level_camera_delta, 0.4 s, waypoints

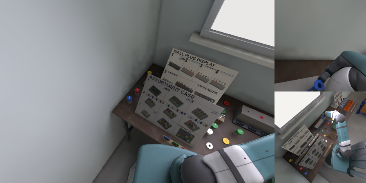R 884 673 225, 2 99 11, 99 -3 15, 2, tips 16 35 125, 16 58 126, 7 45 65. Base. Camera 789, 0 82 58, 100 0 0

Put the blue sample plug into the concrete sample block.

R499513500500500500498t501505498i501493498m500500500 B500500500
